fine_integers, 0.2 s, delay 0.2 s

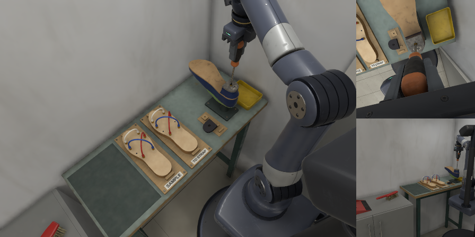R 387 -179 328, 2 0 -100, -8 -100 0, 29. Base. Camera 56 363 884, 43 -35 -83, -70 -71 -7
38686,-17944,32829,-31371,1327,-261,2919,0,0,0

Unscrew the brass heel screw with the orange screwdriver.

38747,-17920,32715,-31391,-726,-208,0,3,-3,0
